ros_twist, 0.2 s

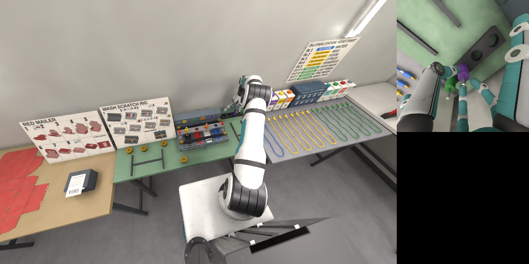R 686 -324 71, 0 1 -100, 98 -19 0, 33, tips 0 -24 147, 113 -36 129, 14 20 146, -15 20 147, -112 -37 129. Base. Head -14 54. Camera 14 167 837, 56 -14 -81, -25 -97 0

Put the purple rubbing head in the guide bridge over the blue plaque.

twist: {linear: {x: 0.000, y: 0.002, z: -0.027}, angular: {x: 0.00, y: 0.00, z: 0.00}}
gripper: {position: 0.033}
thumb: {thumb_x: 0.000, thumb_y: 0.000, thumb_z: 0.000}
index: {index_x: 0.000, index_y: 0.000, index_z: 0.000}
middle: {middle_x: 0.000, middle_y: 0.000, middle_z: 0.000}
ring: {ring_x: 0.000, ring_y: 0.000, ring_z: 0.000}
little: {little_x: 0.000, little_y: 0.000, little_z: 0.000}
cmd_vel: {linear: {x: 0.000, y: 0.000}, angular: {z: 0.00}}
head: {pan: 0.00, tilt: 0.00}
